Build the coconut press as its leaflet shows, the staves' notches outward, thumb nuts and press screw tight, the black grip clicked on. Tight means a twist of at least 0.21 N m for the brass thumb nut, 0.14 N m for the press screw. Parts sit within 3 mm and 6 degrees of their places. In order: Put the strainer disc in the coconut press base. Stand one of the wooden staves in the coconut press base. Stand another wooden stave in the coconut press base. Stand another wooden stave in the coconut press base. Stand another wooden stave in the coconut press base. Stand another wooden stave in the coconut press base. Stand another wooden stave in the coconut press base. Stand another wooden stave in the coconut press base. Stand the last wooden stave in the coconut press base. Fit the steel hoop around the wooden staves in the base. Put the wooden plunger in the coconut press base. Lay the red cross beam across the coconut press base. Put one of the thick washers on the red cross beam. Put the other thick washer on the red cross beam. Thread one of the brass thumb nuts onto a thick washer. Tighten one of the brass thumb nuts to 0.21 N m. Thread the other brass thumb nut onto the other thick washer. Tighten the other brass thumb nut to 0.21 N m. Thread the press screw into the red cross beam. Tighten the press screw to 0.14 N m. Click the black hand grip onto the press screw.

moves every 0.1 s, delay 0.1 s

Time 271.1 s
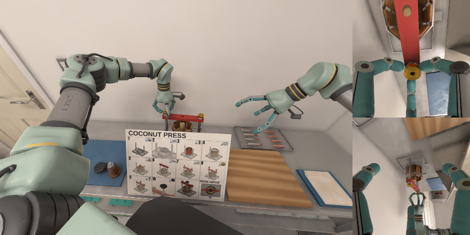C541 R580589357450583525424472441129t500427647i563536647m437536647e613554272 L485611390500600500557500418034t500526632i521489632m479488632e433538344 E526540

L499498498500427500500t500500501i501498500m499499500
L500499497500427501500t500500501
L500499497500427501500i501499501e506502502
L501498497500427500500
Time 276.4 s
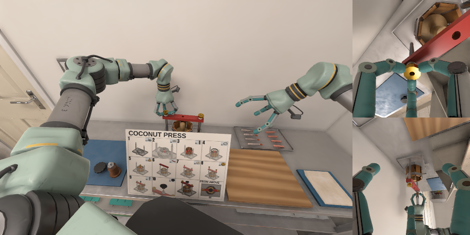C541 R580589357450583525424472441129t500427647i563536647m437536647e613554272 L485611390499600500579500439025t500522631i517490632m483491631e433538344 E526540

L501499499500573500500
L501499499500572500500
L501498499500565500500
L501498499500554500500
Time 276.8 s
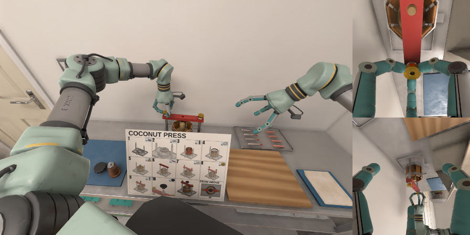C541 R580589357450583525424472441129t500427647i563536647m437536647e613554272 L485611390500600500515500401025t500522631i517490632m483491631e433537344 E526540

L500498499500534500500
L500498499500517500500t500495498i492506495m507501497
Li494505496m505500498
Li493505495m506501497
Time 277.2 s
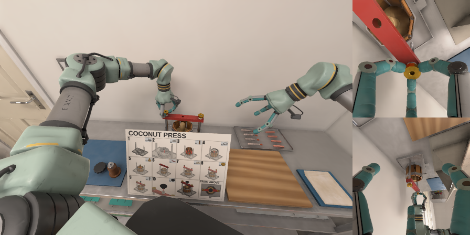C541 R580589357450583525424472441129t500427647i563536647m437536647e613554272 L485611390500600500476500403025t500523632i517490632m483491631e433537344 E526540

Lt500494497i492505494m507502496
Lt500495498i493504496m506502497
L500499499500498500500t500498499i498502499m502501499
L500499499500495500500t500501500i501500500m499500500
L500499498500483500500t500502500i502499500m498499500
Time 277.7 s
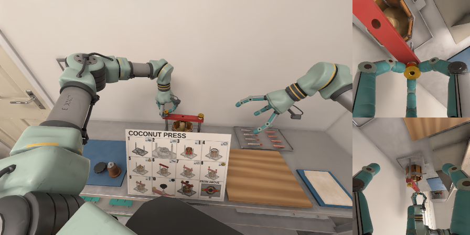C541 R580589357450583525424472441129t500427647i563536647m437536647e613554272 L485611390500600500476500403026t500523632i518490632m483491632e433537344 E526540

L500499497500469500500t500503500i502498500m497498500
L499499497500451500500t500503500i502498500m497498500
L499499497500438500500e504501501
L499498498500430500500t500501500i503499500m497498500
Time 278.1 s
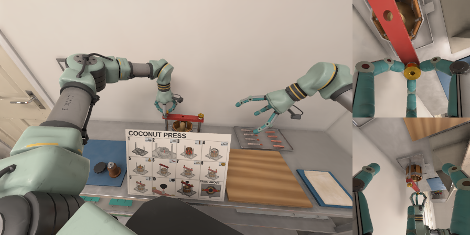C541 R580589357450583525424472441129t500427647i563536647m437536647e613554272 L485611390500600500517500401033t500527632i520488632m480489632e433537344 E526540

L499498498500427500500t500499500i502499500
L500498498500427500500
L500499497500427500500
L500499497500427500500m500499501
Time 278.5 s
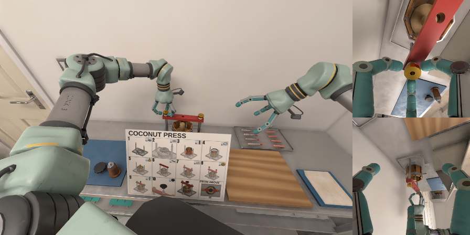C541 R580589357450583525424472441129t500427647i563536647m437536647e613554272 L485611390500600500586500449036t500526632i522487632m477487632e432538344 E526540

L500498497500427500500
L500498498500427500500
L500498497500427500500
L500498497500427500500t500500501
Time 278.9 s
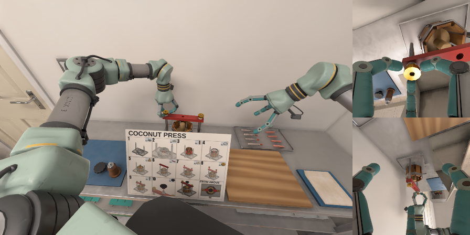C541 R580589357450583525424472441129t500427647i563536647m437536647e613554272 L485611389500600499594500534036t500526632i523487632m477487633e432539344 E526540

L500499497500427500500
L501499498500427500500
L501499498500426501500
L501498499500426501500
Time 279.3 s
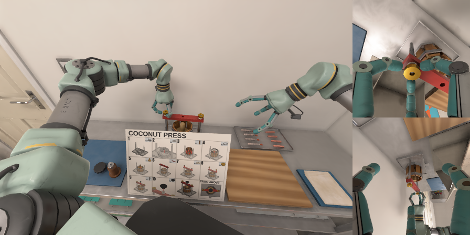C541 R580589357450583525424472441129t500427647i563536647m437536647e613554272 L485611389501600500534500594036t500526633i523487632m477486633e431541344 E526540

L501498498500427501500
L501498499500427500500
L501498499500427500500
L501498499501427500500
